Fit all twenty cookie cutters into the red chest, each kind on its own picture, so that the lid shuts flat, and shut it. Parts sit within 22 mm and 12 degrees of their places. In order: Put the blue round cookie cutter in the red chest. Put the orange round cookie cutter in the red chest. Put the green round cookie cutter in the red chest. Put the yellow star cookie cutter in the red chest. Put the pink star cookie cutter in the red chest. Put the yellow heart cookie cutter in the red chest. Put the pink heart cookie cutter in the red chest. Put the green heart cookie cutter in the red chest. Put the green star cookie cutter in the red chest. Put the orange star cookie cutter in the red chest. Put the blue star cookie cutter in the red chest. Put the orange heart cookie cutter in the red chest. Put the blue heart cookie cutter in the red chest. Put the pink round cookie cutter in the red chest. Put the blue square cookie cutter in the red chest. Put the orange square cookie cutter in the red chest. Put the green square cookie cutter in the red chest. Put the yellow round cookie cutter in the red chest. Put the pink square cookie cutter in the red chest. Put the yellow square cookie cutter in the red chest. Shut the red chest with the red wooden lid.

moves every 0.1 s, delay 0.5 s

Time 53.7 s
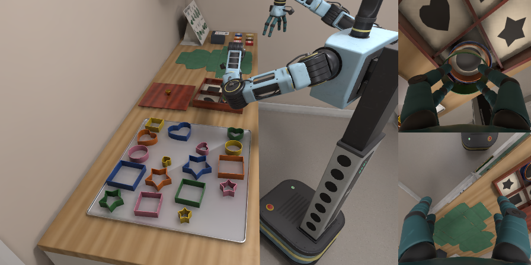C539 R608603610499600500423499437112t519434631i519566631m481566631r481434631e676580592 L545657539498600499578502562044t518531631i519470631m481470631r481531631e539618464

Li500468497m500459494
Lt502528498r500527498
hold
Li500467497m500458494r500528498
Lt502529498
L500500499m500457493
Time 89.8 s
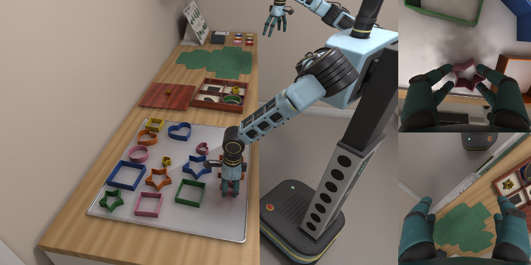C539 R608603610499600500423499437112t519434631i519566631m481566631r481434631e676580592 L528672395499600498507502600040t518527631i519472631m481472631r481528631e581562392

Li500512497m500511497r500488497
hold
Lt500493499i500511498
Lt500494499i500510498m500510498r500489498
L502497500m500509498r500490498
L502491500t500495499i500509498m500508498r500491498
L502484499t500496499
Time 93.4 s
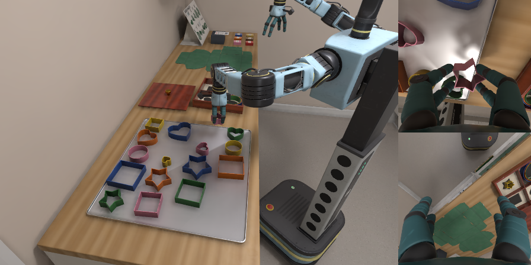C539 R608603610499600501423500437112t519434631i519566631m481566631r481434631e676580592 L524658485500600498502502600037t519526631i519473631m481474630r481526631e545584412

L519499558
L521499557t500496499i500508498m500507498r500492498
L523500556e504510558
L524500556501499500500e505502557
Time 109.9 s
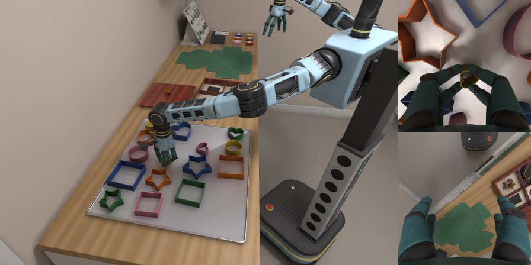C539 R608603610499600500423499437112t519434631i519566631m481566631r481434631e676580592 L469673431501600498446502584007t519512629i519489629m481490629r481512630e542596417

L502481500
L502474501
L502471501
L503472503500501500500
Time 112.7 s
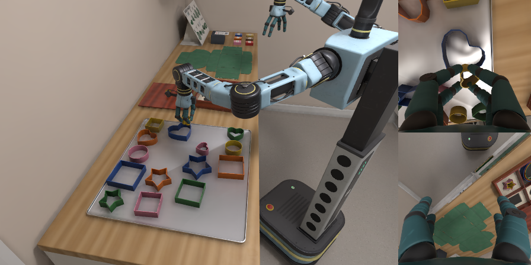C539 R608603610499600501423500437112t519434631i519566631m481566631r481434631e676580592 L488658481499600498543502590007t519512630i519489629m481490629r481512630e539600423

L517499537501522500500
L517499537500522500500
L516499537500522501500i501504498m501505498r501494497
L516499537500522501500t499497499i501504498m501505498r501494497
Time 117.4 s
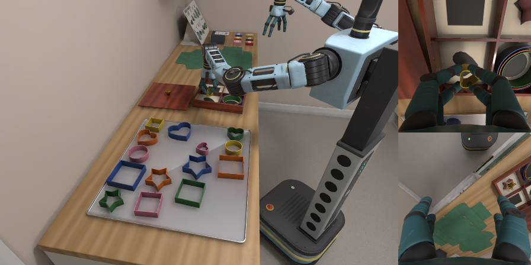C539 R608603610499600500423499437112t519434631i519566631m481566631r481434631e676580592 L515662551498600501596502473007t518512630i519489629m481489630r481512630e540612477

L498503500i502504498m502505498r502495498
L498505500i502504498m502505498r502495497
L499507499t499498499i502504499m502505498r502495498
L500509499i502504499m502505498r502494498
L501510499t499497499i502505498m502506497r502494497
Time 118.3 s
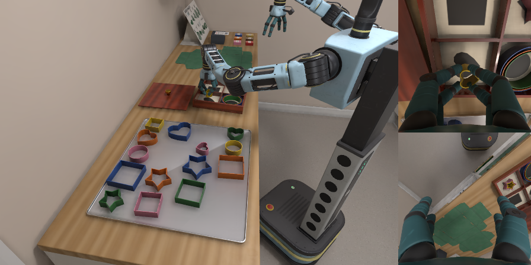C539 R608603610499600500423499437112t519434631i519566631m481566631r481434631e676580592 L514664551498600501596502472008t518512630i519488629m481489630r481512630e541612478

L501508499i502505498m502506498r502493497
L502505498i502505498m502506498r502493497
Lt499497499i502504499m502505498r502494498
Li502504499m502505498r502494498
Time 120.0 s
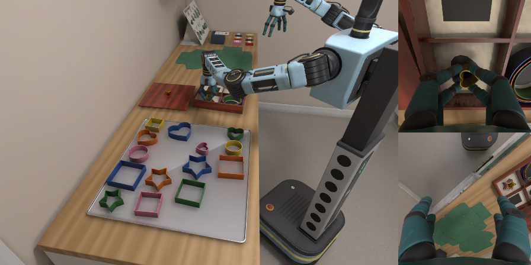C539 R608603610499600500423499437112t519434631i519566631m481566631r481434631e676580592 L515671551498600501596502472007t519512630i519488629m481489630r481511629e542614478

Lm500497500r500503500
hold
Li500499500m500498500
Lt500505501i500494501m500494501r500506501
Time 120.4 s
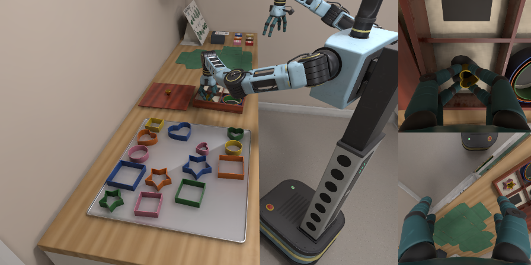C539 R608603610499600500423499437112t519434631i519566631m481566631r481434631e676580592 L515671551498600501596502472009t519513630i519487630m481488630r481512629e542614478

Lt500508501i500491501m500491501r500509501
Lt500507501i500492501r500508501
hold
Lm500497500
Li500498500
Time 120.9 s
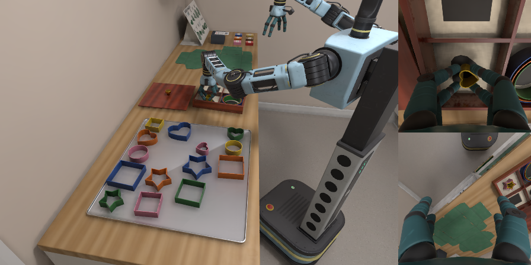C539 R608603610499600500423499437112t519434631i519566631m481566631r481434631e676580592 L515671551498600501596502472016t519517630i519485630m481484630r481516630e542614478

hold
hold
L501497500
L501495500
L501488499
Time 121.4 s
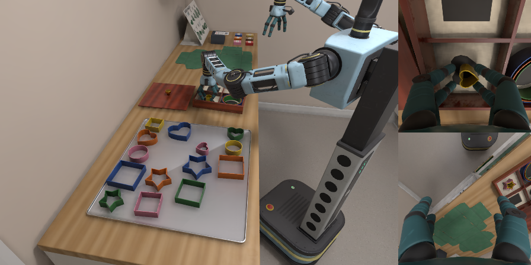C539 R608603610499600500423499437112t519434631i519566631m481566631r481434631e676580592 L515671551498600501596502472032t519524631i519476631m481476631r481524631e542614478

L500482499
L500476499
L500475499t500503500i500497500m500497500r500504500
L500477498
L500483494t500505500i500495500m500495500r500506500
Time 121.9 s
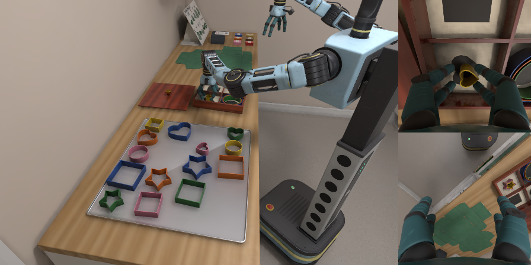C539 R608603610499600500423499437112t519434631i519566631m481566631r481434631e676580592 L515670551498600501596502472033t519524631i519475631m481475631r481524631e542614478

L501490487500499500500
L500496478500497500500t500505500i500495500m500495500r500505500
L499499466500496500500
L497499456500494499500
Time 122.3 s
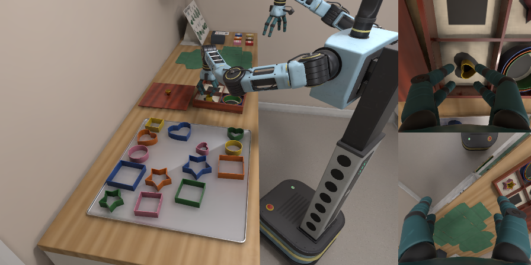C539 R608603610499600500423499437112t519434631i519566631m481566631r481434631e676580592 L514663551498600501596502472036t519526631i519474631m481474631r481526631e541612478

L496499448500493499500
L495498443499493499500
L496498441499493499500
L497498441499492499500
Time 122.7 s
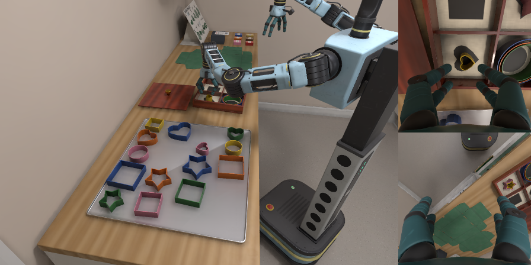C539 R608603610499600500423499437112t519434631i519566631m481566631r481434631e676580592 L514660546498600501596503474046t519531631i519469631m481469631r481531631e539611474

L498499440499492499500
L498499439499492499500
L497499438499492499500
L496499439499492500500
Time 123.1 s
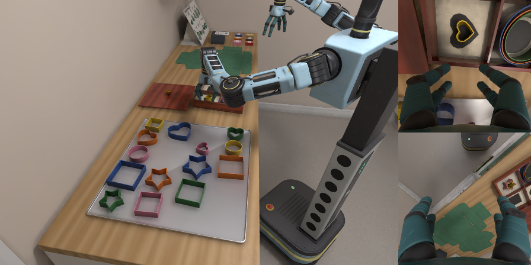C539 R608603610499600500423499437112t519434631i519566631m481566631r481434631e676580592 L512659529498600502598503481049t519533631i519467631m481467631r481533631e535612457

L496499440500492500500
L496500441500493499500
L496499441500493499500
L496498440499492499500
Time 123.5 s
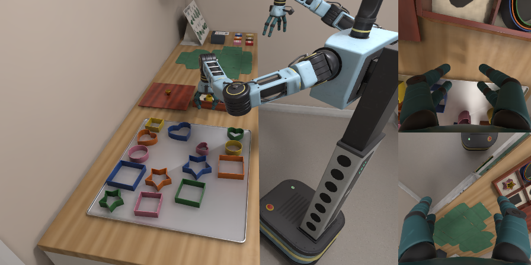C539 R608603610499600500423499437112t519434631i519566631m481566631r481434631e676580592 L511659508498600501599502490049t519533631i519467631m481467631r481533631e536607437

L496497440499492500500
L496498441499492500500
L497499444500493500500
L497501448500493500500
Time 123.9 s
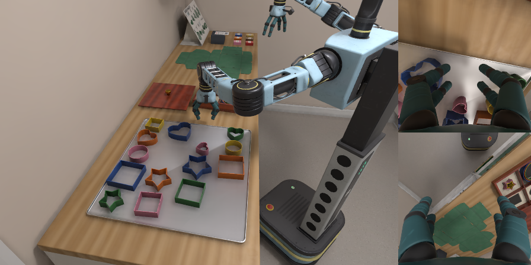C539 R608603610499600500423499437112t519434631i519566631m481566631r481434631e676580592 L509659488498600501600502499049t519533631i519467631m481467631r481533631e540595419

L498506455500494500500
L498510465500495500500
L499514476
L500515486
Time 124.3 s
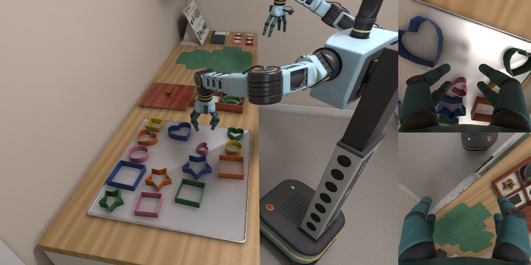C539 R608603610499600500423499437112t519434631i519566631m481566631r481434631e676580592 L508659467498600501600502508049t519533631i519467631m481467631r481533631e548580408

L501512494
L501507498
hold
L502501500
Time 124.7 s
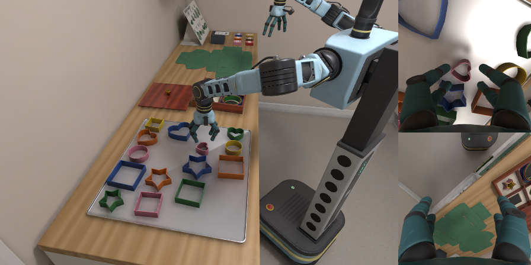C539 R608603610499600500423499437112t519434631i519566631m481566631r481434631e676580592 L506662453498600501599502515049t519533631i519467631m481467631r481533631e555571404

L502500500
hold
hold
hold
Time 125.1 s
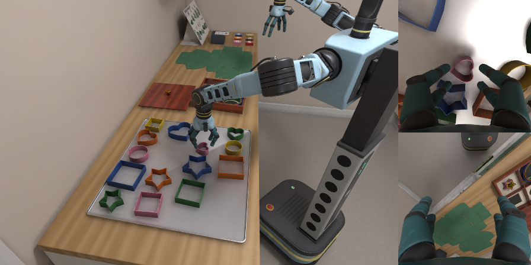C539 R608603610499600500423499437112t519434631i519566631m481566631r481434631e676580592 L506666450498600501599502516049t519533631i519467631m481467631r481533631e554571404

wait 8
L502501500
L502503500
L502507500
L502510500
L502512500
L501512500
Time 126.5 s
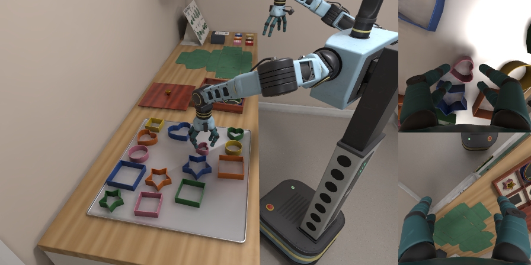C539 R608603610499600500423499437112t519434631i519566631m481566631r481434631e676580592 L506666450498600501599502516049t519533631i519467631m481467631r481533631e554571404

L501510499
L500507499
hold
hold
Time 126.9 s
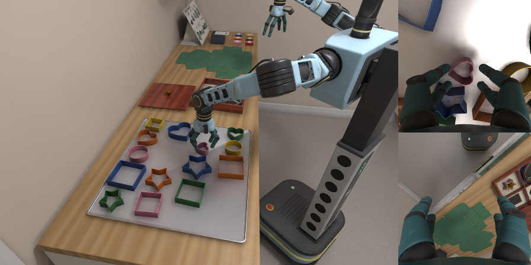C539 R608603610499600500423499437112t519434631i519566631m481566631r481434631e676580592 L507669450498600501599502516049t519533631i519467631m481467631r481533631e554572405

hold
L502499500t500495500i500505500m500505500r500495500
hold
Lt500495500m500505500
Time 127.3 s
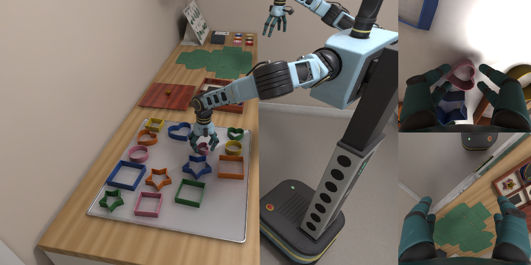C539 R608603610499600500423499437112t519434631i519566631m481566631r481434631e676580592 L506672450498600501599502516049t519533631i519467631m481467631r481533631e552574405

Lt500495500i500505500m500505500r500496500
Lt500499500i500501500m500501500r500499500
Lt500496499i500507499m500507499r500493499
Lt500492498i500512497m500513497r500488497
Lt500489497i500517495m500517495r500484495
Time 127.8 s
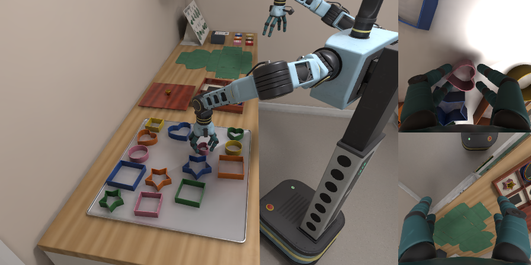C539 R608603610499600500423499437112t519434631i519566631m481566631r481434631e676580592 L506673450498600501599502516041t519528631i519471631m481471631r481529631e552574406

Li500515496m500515496r500485496
Lt500492498i500513497m500513496r500487497
Li500512497r500488497
Lt500493498m500512496
Li500511497m500511497r500489497
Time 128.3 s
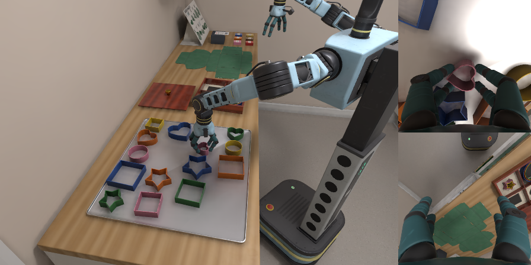C539 R608603610499600500423499437112t519434631i519566631m481566631r481434631e676580592 L506673450498600501599502516033t519525630i519475630m481475631r481525630e552574406

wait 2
L501497500t500494498
L502495500
L502488500
L502481499
L502474499t500492499i500513497m500513497r500487497
L502471499m500513496
L501473502500499500500i500513496
L501477503500497499500i500512497
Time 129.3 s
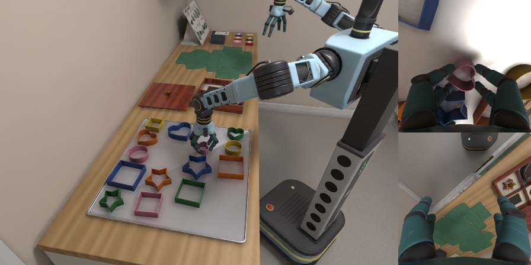C539 R608603610499600500423500437112t519434631i519566631m481566631r481434631e676580592 L506672450498600501599502516033t519524630i519475630m481476631r481525630e552574405

L501484508500493499500t500494498i500511497m500511497r500489497
L501490512500490500500i500509498m500509498r500490498
L502495518500486500500t500495499i500508498m500508498r500491498
L504498522500483500500
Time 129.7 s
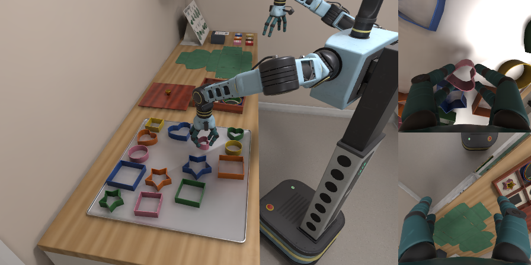C539 R608603610499600500423500437112t519434631i519566631m481566631r481434631e676580592 L507663450497600501599502516032t519524631i519475631m481476631r481525630e555570404

L504499526500480500500i500509498m500509498
L504499527500479500500
L504499528500478500500
L504499528500478500500
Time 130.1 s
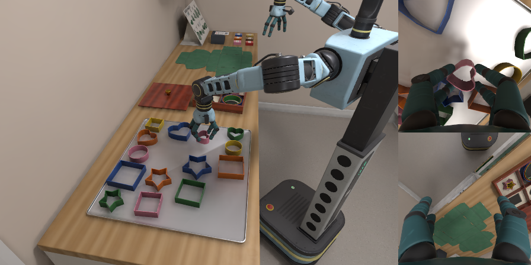C539 R608603610499600501423500437112t519434631i519566631m481566631r481434631e676580592 L506658453498600500597502524033t519524630i519475631m481475631r481525631e556569404

L504499528500478500500
L504500529500478500500
L504500529501478501500i500508498m500508498r500492498
L504500529501478501500t500495499
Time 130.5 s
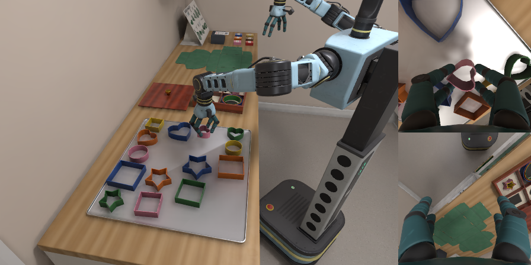C539 R608603610499600501423500437112t519434631i519566631m481566631r481434631e676580592 L507658462498600500589502546033t519525631i519475631m481475631r481525631e552572406

L504500528501478501500
L505500528500478500500
L505499528500478500500
L504498529500478500500
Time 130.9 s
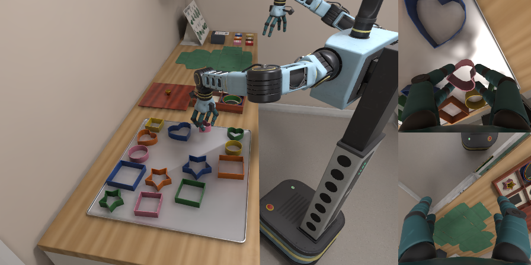C539 R608603610499600501423500437112t519434631i519566631m481566631r481434631e676580592 L508658472499600499573502568033t519525631i519475631m481475631r481525631e548579409

L504498529500478500500
L504498529500478500500
L504499528500478501500
L504499528500478501500
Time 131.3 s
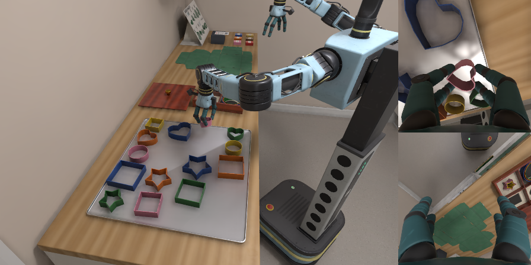C539 R608603610499600501423500437112t519434631i519566631m481566631r481434631e676580592 L509658481499600499553502585033t519525631i519475631m481475631r481525631e544587413

L504498529500478501500
L504498529501478500500
L503499529501478500500
L503500528500478500500
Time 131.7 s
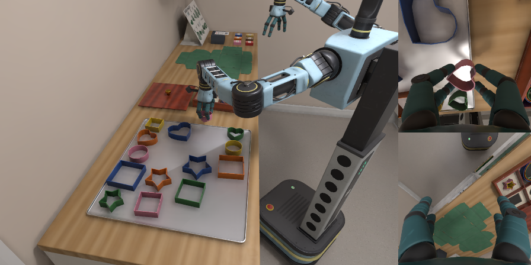C539 R608603610499600501423500437112t519434631i519566631m481566631r481434631e676580592 L510658491500600498529502596033t519525631i519475631m481475631r481525631e540597420

L503500528500478501500
L504501527500479501500
L504500528500478501500
L505500528500478500500
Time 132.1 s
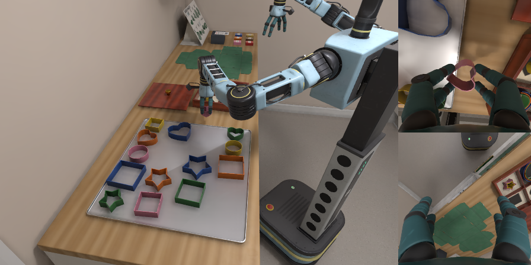C539 R608603610499600501423500437112t519434631i519566631m481566631r481434631e676580592 L511658501500600498502502600033t519525631i519475631m481475631r481525631e538605428

L505499528500478500500
L505499527500478501500
L504499528500478501500
L504499528501478501500
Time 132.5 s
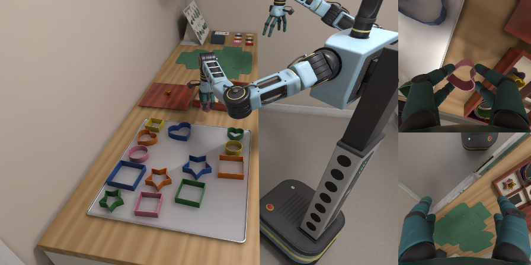C539 R608603610499600501423500437112t519434631i519566631m481566631r481434631e676580592 L512658511500600498476502597033t519525631i519475631m481475631r481525631e537611438

L504499528501478500500
L504499528501478500500
L504499528500478501500
L504498527500479501500
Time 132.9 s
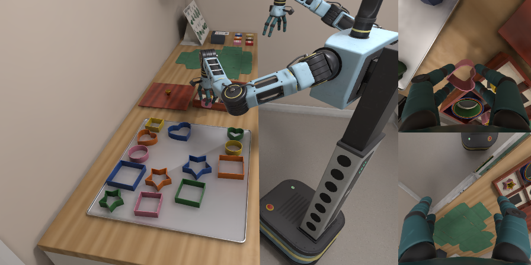C539 R608603610499600501423500437112t519434631i519566631m481566631r481434631e676580592 L513658521501600498451502587033t519525631i519475631m481475631r481525631e536614448

L503498527500479501500
L503498527500478500500
L503498527501478501500
L505499526501480501500
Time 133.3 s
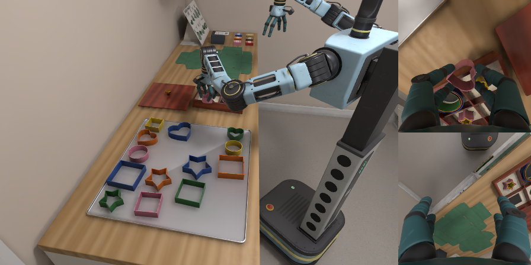C539 R608603610499600501423500437112t519434631i519566631m481566631r481434631e676580592 L514658531502600499430502571033t519525631i519475631m481475631r481525631e537616458

L504499523501483501500
L504500518500485500500
L502501513500489500500
L502502508500493500500
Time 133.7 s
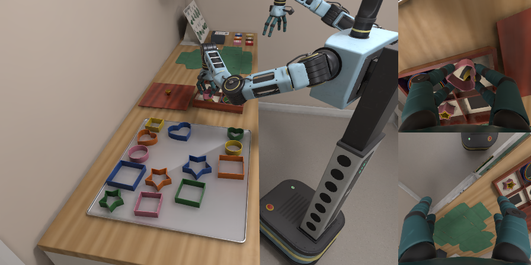C539 R608603610499600501423500437112t519434631i519566631m481566631r481434631e676580592 L515658540502600498414503551033t519525631i519475631m481475631r481525631e539616468

hold
L501501501
L500503499
L500506499
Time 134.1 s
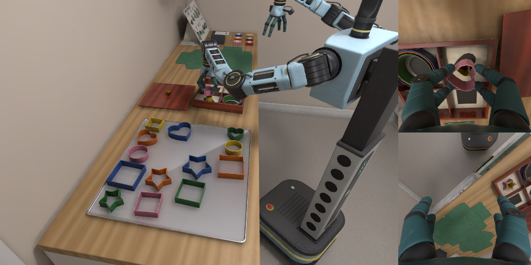C539 R608603610499600501423499437112t519434631i519566631m481566631r481434631e676580592 L516658548502600499405502532033t519525631i519475631m481475631r481525631e541615477

L501507499
L501507499
L501505499
L501503499
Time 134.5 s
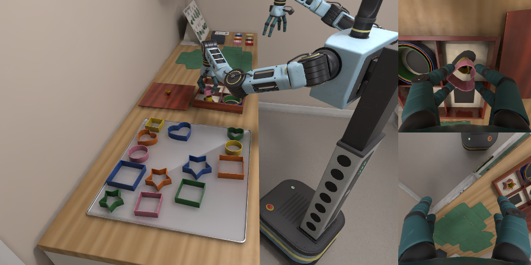C539 R608603610499600500423499437112t519434631i519566631m481566631r481434631e676580592 L516659550502600499404502528033t519525631i519475631m481475631r481525631e542615479

hold
hold
hold
hold
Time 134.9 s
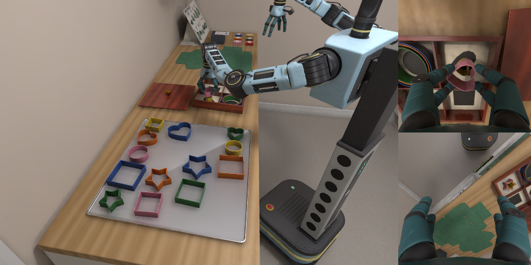C539 R608603610499600500423499437112t519434631i519566631m481566631r481434631e676580592 L515661550502600499404502528033t519525631i519475631m481475631r481525631e543616479

hold
hold
L501500498
hold
hold
L501499499
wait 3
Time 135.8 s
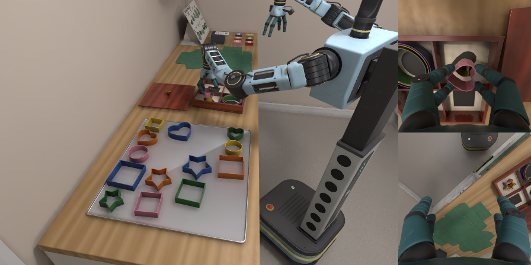C539 R608603610499600500423499437112t519434631i519566631m481566631r481434631e676580592 L516662550502600499404502528033t519525631i519475631m481475631r481525631e543616479

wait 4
L500500500
L500501500
L500502500500501500500
L501503499
L501505499
L501508499
L501509499
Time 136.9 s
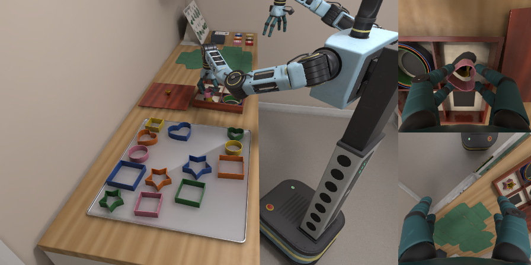C539 R608603610499600500423499437112t519434631i519566631m481566631r481434631e676580592 L515662550502600499404502528033t519525631i519475631m481475631r481525631e543616479

L501510499
L501510499
L501511500
L501509499
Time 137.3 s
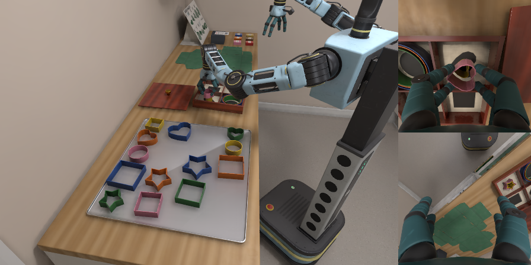C539 R608603610499600500423499437112t519434631i519566631m481566631r481434631e676580592 L515663550502600499404502529033t519525631i519475631m481475631r481525631e543616479

L501508499
L501506499
L501504499
L501502499
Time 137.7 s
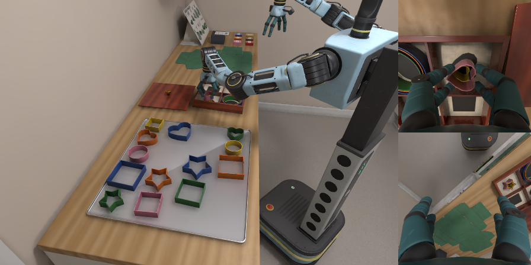C539 R608603610499600500423499437112t519434631i519566631m481566631r481434631e676580592 L515667550502600499404502529033t519525631i519475631m481475631r481525631e544617479

hold
hold
hold
hold
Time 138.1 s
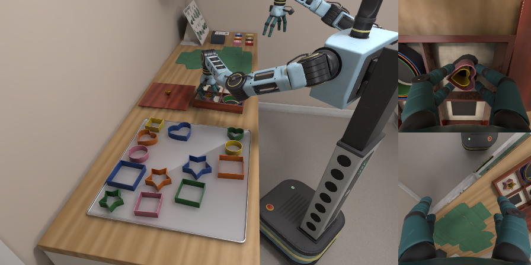C539 R608603610499600500423499437112t519434631i519566631m481566631r481434631e676580592 L515670550502600499404502529033t519525631i519475631m481475631r481525631e544618479

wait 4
Lt500498500i500504499m500504499r500495499
Lt500499500i500501500m500501500r500499500
Lt500502500i500498500m500498500r500502500
Lt500502500i500498500m500498500r500502500
hold
Lr500501500
Lt500506500i500494500m500493500r500506500
Lt500507500
Li500494500r500505500
